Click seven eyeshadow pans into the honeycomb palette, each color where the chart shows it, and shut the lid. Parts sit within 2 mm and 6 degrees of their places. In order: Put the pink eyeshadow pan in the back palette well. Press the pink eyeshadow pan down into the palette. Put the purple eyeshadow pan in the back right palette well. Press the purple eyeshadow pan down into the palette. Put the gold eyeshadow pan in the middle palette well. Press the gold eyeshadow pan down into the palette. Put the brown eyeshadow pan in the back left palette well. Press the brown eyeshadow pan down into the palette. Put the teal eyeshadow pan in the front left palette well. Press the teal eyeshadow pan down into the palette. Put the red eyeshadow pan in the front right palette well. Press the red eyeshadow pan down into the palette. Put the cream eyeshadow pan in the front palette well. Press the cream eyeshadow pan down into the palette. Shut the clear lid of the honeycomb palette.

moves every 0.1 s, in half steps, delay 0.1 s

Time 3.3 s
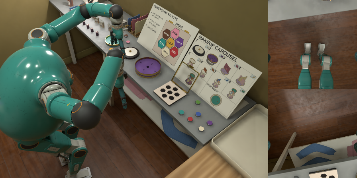C547 R481711432500600499457501590126t500425646i512574647m488574647e461654361 L478710525501600500543500410126t500575645i512426647m488426647e429678575

hold
R500492500e496490500 L500492500
R498476499501500498500e487468500 L498474499501500498500e497482496
R498458499e479444501 L498454499e495464493
R498448499501500498500e473428504 L498444499501500498500e492452489
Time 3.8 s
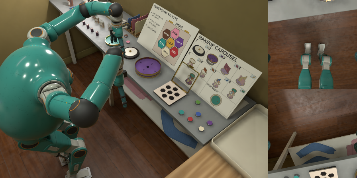C547 R480706432501600500457501590126t500425646i512574647m488574647e459648361 L478704525502600500543499410126t500575645i512426647m488426647e428673574

R500446500e472426506 L498446499e490450488
R500456500e476430508 L500456500e487454489
R502468501e479430512 L502470501e485460490
R502486501499500502500e482432518 L502490501499500502500e485470490
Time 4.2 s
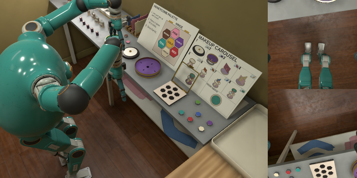C547 R480696432501600500457500590126t500425646i512574647m488574647e453632363 L478694525502600501543500410126t500575645i512426647m488426647e426663572

R504502502e493462514 L502506501
Re502494505 L502510501499500502500
L502506501
hold
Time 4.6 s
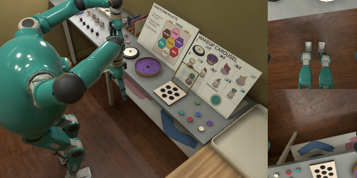C547 R481697432500600499457501590126t500425646i512574647m488574647e452627366 L478696525500600500543500410126t500575645i512426647m488426647e425662571

R498496499500500500500
B501499500
B505496502
B511491505
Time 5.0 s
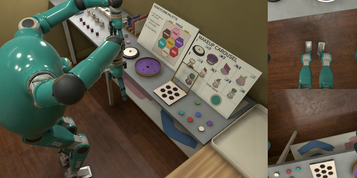C547 R481696432500600499457501590126t500425646i512574647m488574647e453627365 L478695525501600500543500410126t500575645i512426647m488426647e425662571

B519485508
B526479511
B531475513
B535471515
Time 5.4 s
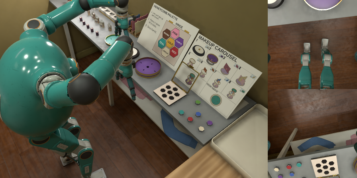C547 R493696433500600499455501589126t500425646i512574647m488574647e464627365 L488695525501600500546500411126t500575645i512426647m488426647e432662570

R500500500 B539468516
B542467517
B544466518
B544465519
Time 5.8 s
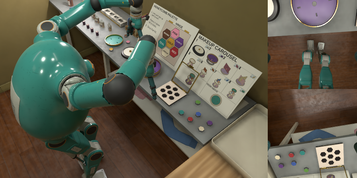C547 R519696434500600499450501586126t500425646i512574647m488574647e496627365 L509695526501600500551500414126t500575645i512426647m488426647e452662567

B543465519
B541467518
B538469516
B535472514
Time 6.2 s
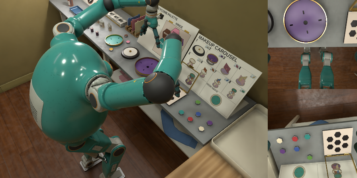C547 R543696436500600499445500583126t500425646i512574647m488574647e524627366 L528695528501600500555500417126t500575645i512426647m488426647e468662566

B530476512
B524481510
B518486508
B511491505
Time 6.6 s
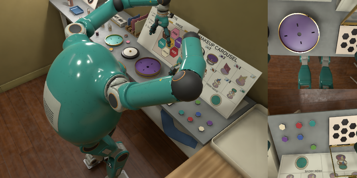C547 R557696439500600499443500582126t500425646i512574647m488574647e538627367 L539695529501600500558500418126t500575645i512426647m488426647e477662566

hold
hold
hold
hold
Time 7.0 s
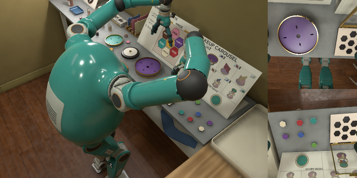C547 R558696439500600499442501581126t500425646i512574647m488574647e543627368 L540695530501600500558500419126t500575645i512426647m488426647e480662566

hold
hold
hold
hold
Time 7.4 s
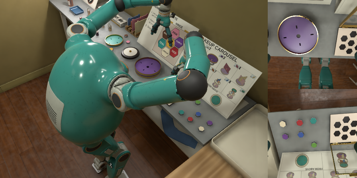C547 R559696439500600499442501581126t500425646i512574647m488574647e542627368 L540695530501600500558500419126t500575645i512426647m488426647e480662566

E493509
E472532
E448560
E431579
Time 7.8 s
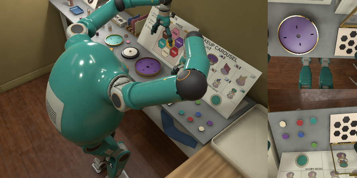C547 R559696439500600499442501581126t500425646i512574647m488574647e542627368 L540695530501600500558500419126t500575645i512426647m488426647e480662566

E434576
E455552
hold
hold
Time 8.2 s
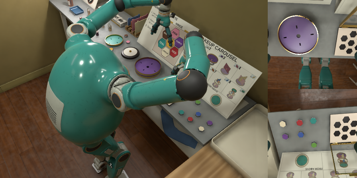C547 R559696439500600499442501581126t500425646i512574647m488574647e542627368 L540695530501600500558500419126t500575645i512426647m488426647e480662566

hold
hold
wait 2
R511514487500496500500t500504500i500496500m500496500 L491512516500506500500t500496500i500504500m500504500e483496514
R522530469500490500500t500512500i500488500m500488500 L478526535500514500500t500488500i500512500m500512500e462492528
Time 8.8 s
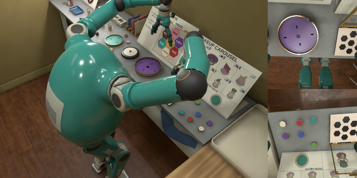C547 R559696439500600500442501581126t500425646i512574647m488574647e543628367 L540695530501600500557500418126t500575645i512426647m488426647e478662567

R537548451500486500500 L463540557500522500500t500488500i500512500m500512500e439492541
R548560435500482500500t500510499i500490499m500490499 L451550575500530500500t500490500i500511500m500511500e426506548
R553570427500478500500t500507500i500489500m500489500 L446560586500534500500t500493500i500511500m500511500e419524550
R555574425498476499500t500506500i500489500m500489500 L445560587500536500500t500494500i500511500m500511500
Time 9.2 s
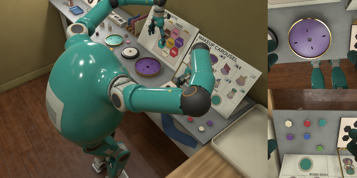C547 R566706429500600500434500575107t500437646i512561647m488561647e546640358 L533703541501600501544500410106t500562646i512439647m488439647e468661574

R560578435498474499500t500506500i500488500m500488500e507596458 L445560587500536500500t500495500i500511500m500511500
R562582450498472499500t500506500i500489500m500489500e500544481 L445558587500534500500t500494500i500511500m500511500
R554572475498472499500t500507500i500488500m500488500e499460516 L453552575500530500500t500493500i500511500m500511500
R547560498498474499500t500508500i500488500m500488500e503388562 L462544561500524500500t500492500i500511500m500511500
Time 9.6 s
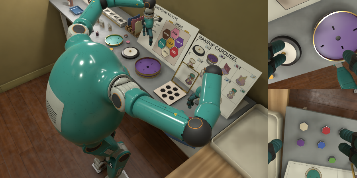C547 R578723416499600500421499561085t500445646i512547647m488547647e548660348 L521716560501600501519500402086t500555646i512452647m488452647e450668582

R546552513499476497500t500509500i500488500m500488500e512380594 L465536556500522500500t500491500i500512500m500512500
R547556523501474498500t500509500i500489500m500489500e526416611 L462542559502524501500t500491500i500512500m500512500
R550562533503470499500t500509500i500495500m500495500e536456617 L460546565502526501500t500491500i500505500m500505500
R551564539503468499500t500509500i500496500m500496500 L456548572500528500500t500491500i500505500m500505500
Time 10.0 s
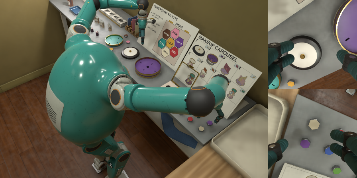C547 R589737418498600499409498542059t500456646i512532647m488532647e554637373 L512727575501600501498501400059t500544646i512468647m488468647e436671585

R548562540502470501500t500512500e544532573 L449556580500532500500t500489500
R541554536502474501500t500504499i500495499m500495499e536540551 L446558586501534498500t500496499i500505499m500505499
R530540524503482499500t500501500i500499500m500499500 L445560587501536498500i500501500m500501500
R518524516501488498500t500504499i500498499m500498499 L446560586502534501500t500496499i500503499m500503499
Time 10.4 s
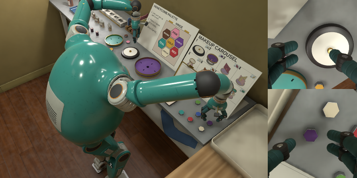C547 R599749425497600499403498523046t500466645i512529646m488529646e561644386 L501739593501600501475501403046t500535646i512472647m488472647e425674586

R508510509t500514497i500492498m500492498 L450552577502530501500t500486497i500509498m500509498
Rt500504500i500501500m500501500 L460544561502526501500t500496500i500499500m500499500
L472530543503518499500t500500501
L483520528501512498500i500495501m500495501
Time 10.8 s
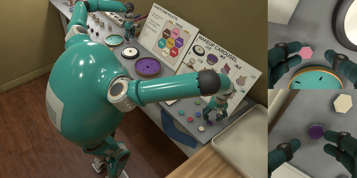C547 R601751427498600499402498519036t500473644i512526646m488526646e562645388 L491750609501600501455502411035t500527644i512475646m488475646e421677586

L494508513500506500500
hold
hold
hold
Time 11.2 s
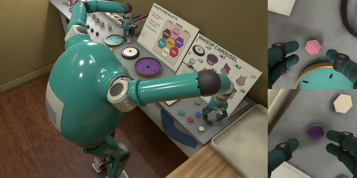C547 R601751427498600499402498519042t500470645i512529646m488529646e562645388 L490751611502600501451502413041t500530646i512472646m488472646e421677586

L494506500
L489514503500498500500
L489524503
L494528500
